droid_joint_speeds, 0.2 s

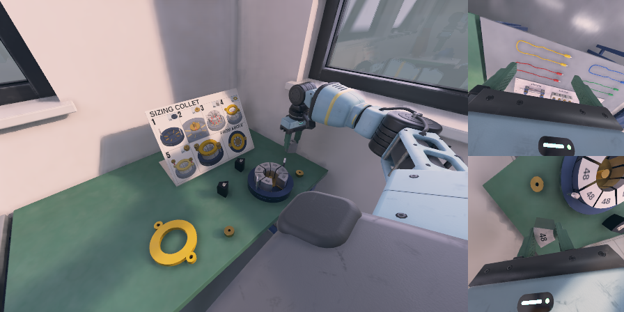R joints 83 79 -57 68 84 -91 6, 433 -669 116, 0 0 -100, 31 95 0, 37. L joints 16 114 10 86 114 -93 0, 408 580 307, 0 0 -100, 0 100 0, 110. Torso joints 437. Base. Head -45 38. Camera 158 -62 541, 56 -56 -62, -71 -71 0

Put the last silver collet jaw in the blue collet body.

[0.04, 0.13, 0.08, 0.39, 0.02, -0.17, 0.50, 0.75, -0.01, 0.00, 0.00, 0.00, 0.00, 0.00, 0.00, 0.00, 0.000, 0.000, 0.000, 0.00, 0.00, 0.00]
